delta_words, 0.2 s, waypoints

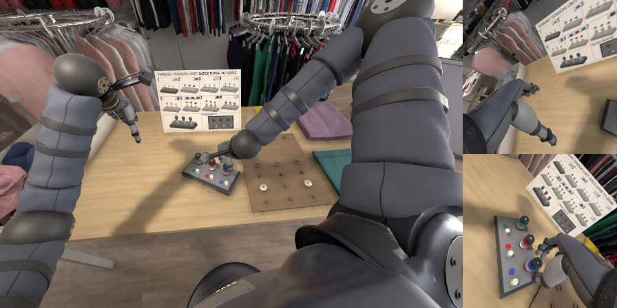R -19 456 359, 0 100 0, -39 0 92, 34, tips 15 22 124, 23 71 125, 6 71 125, -10 40 66, -21 39 59. L -305 308 391, 0 100 0, 47 0 -88, 96, tips 15 12 123, 21 -106 124, 4 -106 125, -13 -107 122, -28 -104 102. Base. Camera 546, 0 74 67, 100 0 0

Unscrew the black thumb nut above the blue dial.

R right 0 cw 17 open 1t500500500m500500500r500500500l500500500 L down 1 away 1 B500500500
